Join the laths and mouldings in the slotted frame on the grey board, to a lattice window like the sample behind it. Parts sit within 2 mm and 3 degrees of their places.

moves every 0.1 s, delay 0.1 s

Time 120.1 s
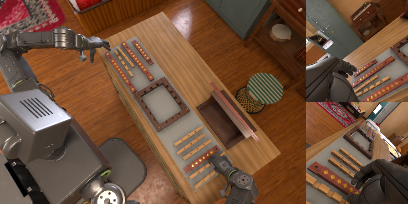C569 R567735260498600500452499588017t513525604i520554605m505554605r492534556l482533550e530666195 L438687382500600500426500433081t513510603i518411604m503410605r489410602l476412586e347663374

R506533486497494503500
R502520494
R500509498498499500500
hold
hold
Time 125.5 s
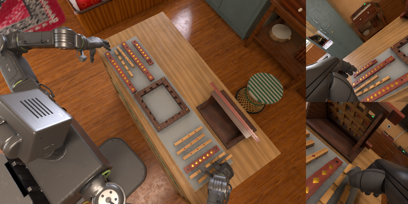C569 R575744260495600508582499558000t531553573i514549607m505539576r491538577l475540575e523667185 L438687382500600500426500433081t513510603i518411604m503410605r489410602l476412586e347663374

Rt492490498i500495498m500498494
Rt496498498i500497499m500500496r500500495
R497503502t498498499r500500496
R495510507499500500500t498499498i500498500r500501496
R493516510t499499499i500499500
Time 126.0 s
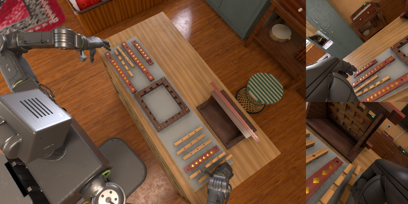C569 R574744260495600507582499558000t519538568i514541605m505537563r492533557l481533551e523667185 L438687382500600500426500433081t513510603i518411604m503410605r489410602l476412586e347663374

R494520509
R496519506
R498516502
R499512500
R499509500500499500500
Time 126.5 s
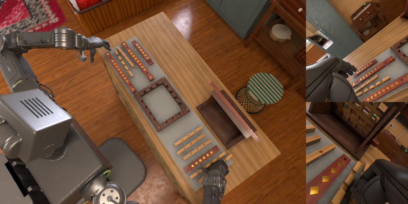C569 R573752263495600507582500558000t518537567i514540605m505537562r492534555l481533551e526669189 L438687382500600500426500433081t513510603i518411604m503410605r489410602l476412586e347663374

R500506498
R501503495
R503500493
R504499491
R505499490
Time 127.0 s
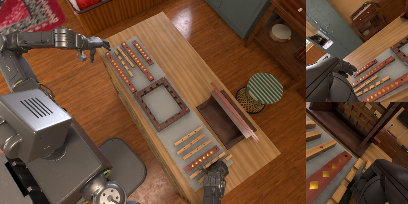C569 R574754262495600506581500558000t518537567i514540605m505537562r492534555l481533551e527670190 L438687382500600500426500433081t513510603i518411604m503410605r489410602l476412586e347663374

R505500490
R504499492
R502496496
R500490498
R500481499
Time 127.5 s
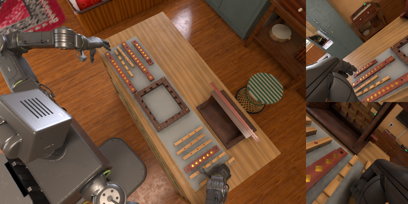C569 R575754259495600506581500558000t518537567i514540605m505537562r492534555l481533551e526669188 L438687382500600500426500433081t513510603i518411604m503410605r489410602l476412586e347663374

R500474499
R500469499
R500474500
R500483499
hold
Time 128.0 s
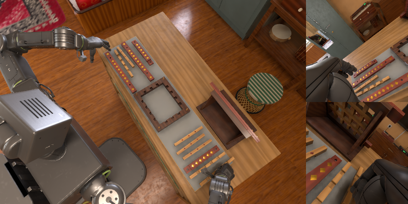C569 R576743259495600506581500558000t518537567i514540605m505537562r492534555l481533551e523667185 L438687382500600500426500433081t513510603i518411604m503410605r489410602l476412586e347663374

hold
hold
hold
Rt500500506i499507502m500500503
Rt498494523i500520504m499502517
Rt496474535i502535502m499519535
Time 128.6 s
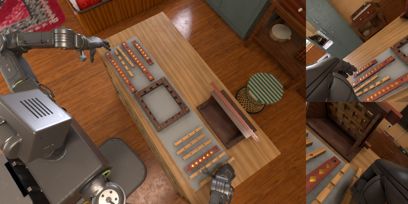C569 R576742258495600506581500558000t518537571i514544606m505537564r492534555l481533551e523667184 L438687382500600500426500433081t513510603i518411604m503410605r489410602l476412586e347663374

Rt495455529i505540498m500546538l501500500
Rt497458514i504530496m501545525
Rt499477502i504517496m501531508
Rt500491499i503509498m501515500
Rt500497499m500508499
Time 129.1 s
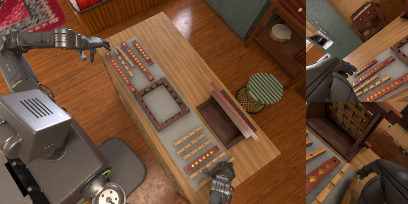C569 R576743258495600506581500558078t513493604i519584606m505583606r492534555l482533551e523667184 L438687382500600500426500433081t513510603i518411604m503410605r489410602l476412586e347663374

Rt500497500i501504499
hold
Rt500499500m500501500
Rt500503501i500497501m500496500
R499500500500495500500t500509502i500493501m500490501
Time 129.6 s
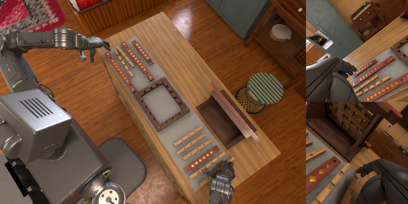C569 R576743258495600506581500558081t513490603i520588605m505589605r492534555l482533551e523667184 L438687382500600500426500433081t513510603i518411604m503410605r489410602l476412586e347663374

R499501500500488500500t500513501i500488500m500487500
R499502500500479500500t500512500m500488500
R499503500500471500500t500509500m500488500
R500504499500465500500t499509499i500494499m500488500
R501504499500461500500t499512500i500489500m500488500
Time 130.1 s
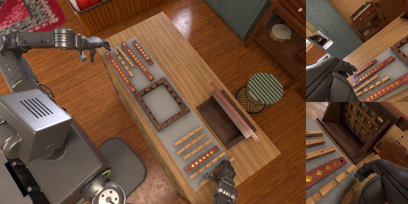C569 R576744258493600504564501577056t513505605i520575605m505571605r492534555l482533551e523667185 L438687382500600500426500433081t513510603i518411604m503410605r489410602l476412586e347663374

R501504499501459500500t500511500i500487501m500488500
R500503500501458499500t500511500i500488500m500495500
R500504500502458499500t500508500i500495500m500495500
R500505500501457499500t500503500i500494500e516508527
R500505500501458500500i500499500m500499500e517508531
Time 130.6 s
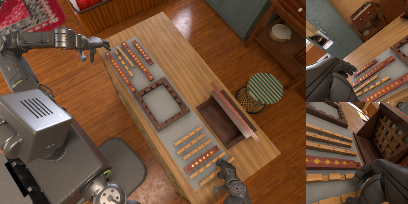C569 R576746258492600500511501599027t512520605i520560605m505559605r492534555l482533551e528669191 L438687382500600500426500433081t513510603i518411604m503410605r489410602l476412586e347663374

R499504499501458500500t501505499i500495499m500497499r500500499l500500499e518509534
R499504499500461500500t500502500i500498500m500499500r500500501
R500503499500464499500t500504499i500497499m500498499r500499500
R500503499500471499500t500499500i500501500m500500501r500500501
R499501499500479499500i500501500
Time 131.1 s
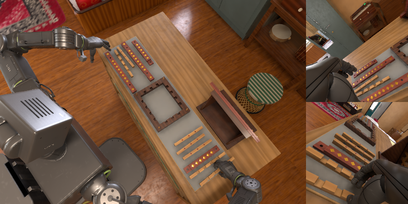C569 R577748257493600497455500589020t513524604i520555605m505556605r492534555l482533550e535673204 L438687382500600500426500433081t513510603i518411604m503410605r489410602l476412586e347663374

R499501499499488500500
hold
R499500500
R499499500500500500500
hold
hold
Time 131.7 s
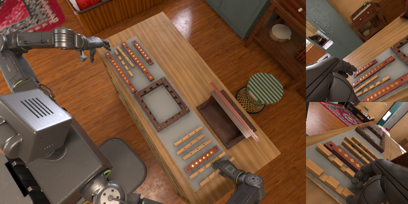C569 R577748257494600496443500582022t513522604i520557605m505556606r492534556l482533550e536675209 L438687382500600500426500433081t513510603i518411604m503410605r489410602l476412586e347663374

R500504498
R500508498501500499500
R500512498
R500512499
R499510500
R499508500
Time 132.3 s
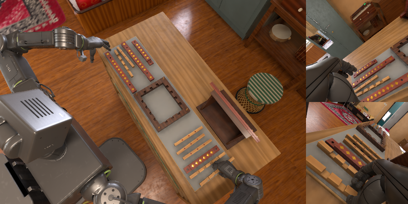C569 R577752257495600497443500582022t513522604i520557605m505556606r492534556l482533550e536677210 L438687382500600500426500433081t513510603i518411604m503410605r489410602l476412586e347663374

R499505500
hold
hold
hold
Rt500503500i499498500m499497500
Rt500505500i498496499m499496499
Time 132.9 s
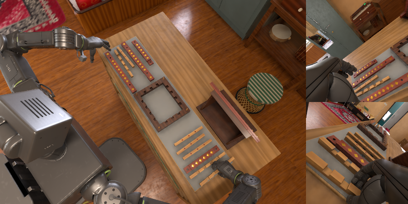C569 R577754257495600497443500582022t513522604i520557605m505556606r492534556l482533550e536678211 L438687382500600500426500433081t513510603i518411604m503410605r489410602l476412586e347663374

Rm499496499
Rt500505500i499496499m499496499
Rt500506499i500496499m499496498
Rt500506499i500496499m500496498
Rt500508498i500496499m500496498
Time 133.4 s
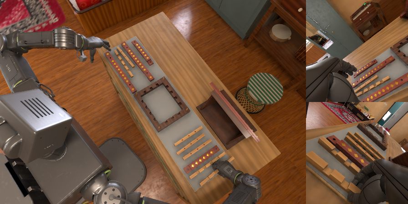C569 R577754257495600497443500582011t513528604i518552604m503551605r492534556l482533550e536678211 L438687382500600500426500433081t513510603i518411604m503410605r489410602l476412586e347663374

Rm500496498
Rt499508498i500496499
hold
hold
R499488499500500499500
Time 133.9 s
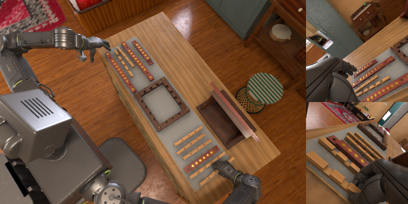C569 R577754257495600497443500582010t512528605i519551604m503551604r492534556l482533550e536678211 L438687382500600500426500433081t513510603i518411604m503410605r489410602l476412586e347663374

R498476501501501498500
R494459506502504496500
R487449514503508496500e490472468
R473455530502516496500
R459468546502524498500
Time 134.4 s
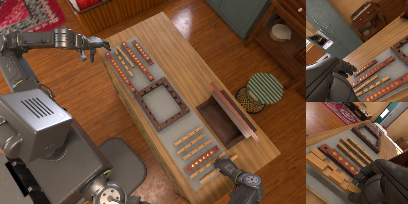C569 R575741260499600498448501585010t512528605i519551604m503551604r492534556l482533550e535672204 L438687382500600500426500433081t513510603i518411604m503410605r489410602l476412586e347663374

R448483557501530499500
R444491562501533500500
R443496562501534500500
R443497562502534500500e509494515
R443498561502533500500e514496528
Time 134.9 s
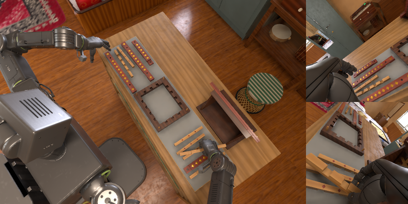C569 R555736283501600497489503599010t512528605i519551604m503551604r492534556l482533550e532667197 L438687382500600500426500433081t513510603i518411604m503410605r489410602l476412586e347663374

R443498562503532500500e518502540
R444498561503532500500e519510551
R445498561503533500500
R444496561503534500500
R442497562502534499500
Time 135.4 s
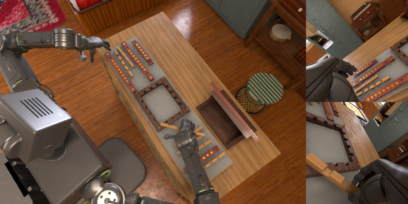C569 R531735308500600498535502594010t512528605i519551604m503551604r492534556l482533550e538668213 L438687382500600500426500433081t513510603i518411604m503410605r489410602l476412586e347663374

R440498562502535499500e500519605
R441500561501534500500e489501615
R445505558500532499500e477479618
R452509552500529499500e464464612
R467516537499521498500e463466586
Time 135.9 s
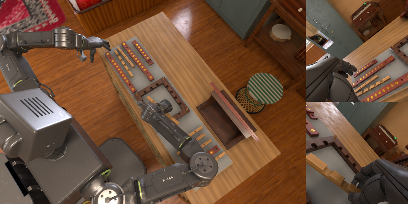C569 R508736334499600499574502567010t512528605i519551604m503551604r492534556l482533550e538673256 L438687383500600500426500433081t513510603i518411604m503410605r489410602l476412586e347663374

R481519520499513498500e471479554
R493516507499506498500e483492527
Re492497512
hold
hold
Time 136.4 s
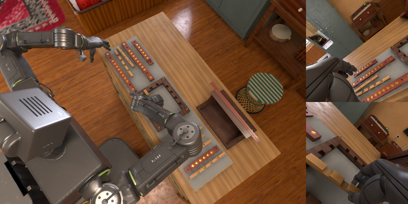C569 R501743341501600498584501554010t512528605i519551604m503551604r492534556l482533550e527664279 L438687382500600500426500433081t513510603i518411604m503410605r489410602l476412586e347663374

hold
hold
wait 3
R501499498
hold
hold
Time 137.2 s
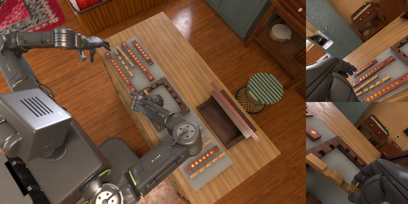C569 R501742341501600498584501554010t512528605i519551604m503551604r492534556l482533550e527664279 L438687383500600500426500433081t513510603i518411604m503410605r489410602l476412586e347663374

hold
R499505499504501501500
R499510499506501502500
R499512498506501502500
R500510498
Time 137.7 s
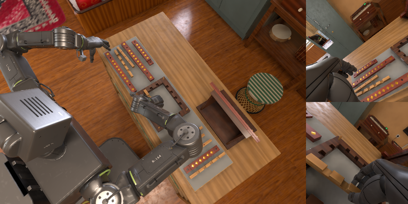C569 R501744342500600502584499554010t512528605i519551604m503551604r492534556l482533550e527665279 L438687383500600500426500433081t513510603i518411604m503410605r489410602l476412586e347663374

R499507498
R499504498
R498502498
R498502498500499501500
R500503499499499502500
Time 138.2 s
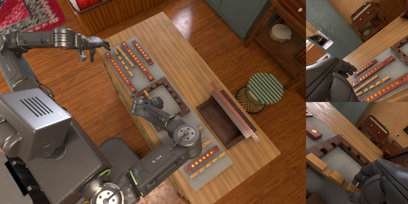C569 R501747341499600504584499554010t512528605i519551604m503551604r492534556l482533550e528668278 L438687383500600500426500433081t513510603i518411604m503410605r489410602l476412586e347663374

R501504500
R502503500499500502500
hold
hold
hold
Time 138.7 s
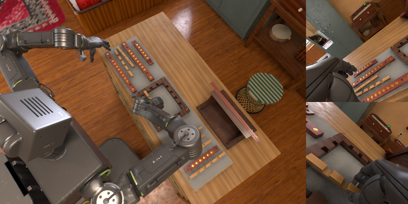C569 R501749342496600502584502554010t512528605i519551604m503551604r492534556l482533550e528669278 L438687383500600500426500433081t513510603i518411604m503410605r489410602l476412586e347663374

R499500500501499499500
R498501502502498500500
R498503501503498500500
R498504500504499502500
R498504499504501502500
R497503498503503501500
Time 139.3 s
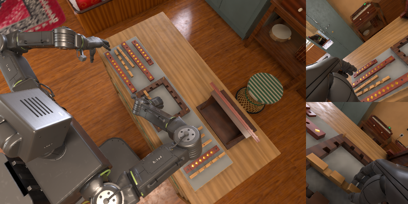C569 R501750342496600505583501556010t511528605i519551604m503551604r492534556l482533550e528670277 L438687382500600500426500433081t513510603i518411604m503410605r489410602l476412586e347663374

R497502498
R496501497501503501500
R498501497500501502500
R501501498499500503500
hold
